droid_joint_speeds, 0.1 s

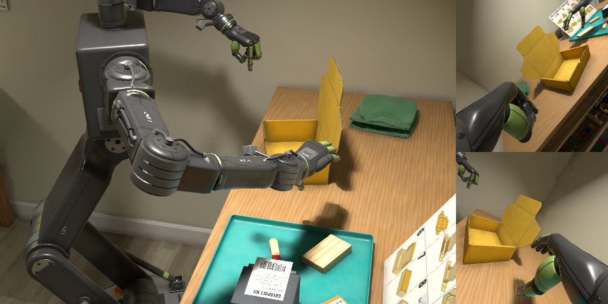R joints 84 85 -107 109 -8 19 92, 459 -274 978, 30 47 -83, 67 52 53, 84, tips 15 -3 124, 21 97 125, 4 96 125, -13 97 122, -28 97 106. L joints 58 90 -62 119 107 -37 -25, 425 296 1022, 19 -18 -97, -70 66 -26, 0, tips 21 -44 81, 18 -48 125, 6 -43 74, -10 -40 67, -22 -38 60. Torso joints 446. Base. Camera 67 -1422 1732, 14 85 -50, 98 -17 -2

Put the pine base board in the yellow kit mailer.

[0.18, 0.10, -0.15, 0.29, -0.05, -1.05, 0.58, 0.12, 0.000, 0.000, 0.000, 0.000, 0.000, 0.000, 0.000, 0.000, 0.000, 0.000, 0.000, 0.000, 0.000, 0.000, 0.000, 0.00, 0.00, 0.00, 0.00, 0.00, 0.00, 0.00, 1.00, 0.000, 0.000, 0.000, 0.000, 0.000, 0.000, 0.000, 0.000, 0.000, 0.000, 0.000, 0.000, 0.000, 0.000, 0.000, 0.000, 0.000, 0.000, 0.00]
